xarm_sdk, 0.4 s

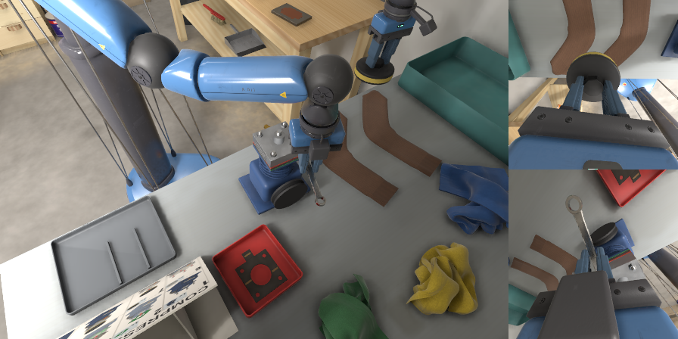R 672 -98 1076, 2 2 -100, -82 -57 -2, 16. L 691 299 1105, 0 0 -100, -60 -80 1, 36. Base. Camera 760 -474 1589, -29 49 -82, 86 51 0
right.set_servo_cartesian([672.0, -98.0, 1076.0, -178.6, 0.2, -54.9])
right.set_gripper_position(146)
left.set_servo_cartesian([691.0, 299.5, 1105.0, 179.7, 0.0, -37.2])
left.set_gripper_position(326)
base.move(0.0, 0.0, 0.0)

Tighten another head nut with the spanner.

right.set_servo_cartesian([666.7, -101.9, 1075.4, -180.1, -0.1, -54.8])
right.set_gripper_position(0)
left.set_servo_cartesian([688.5, 298.4, 1107.3, 179.9, -0.2, -37.2])
left.set_gripper_position(0)
base.move(-0.1, -0.1, 0.0)
